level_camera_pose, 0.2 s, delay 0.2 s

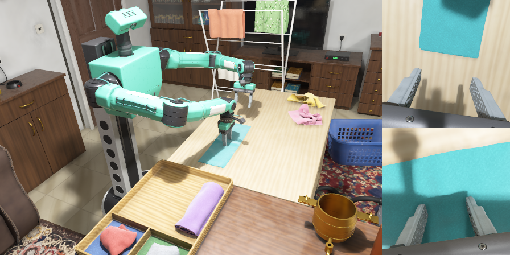R 131 874 1335, 0 100 -1, -47 -1 -88, 56. L 242 767 1539, -9 99 -15, -88 -1 47, 70. Base. Camera 1668, -3 51 86, 100 7 0
R533718584500600499453499412056 L560692635491599485412499547070 B500500500

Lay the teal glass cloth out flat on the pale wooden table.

R533719584500600499453500412045
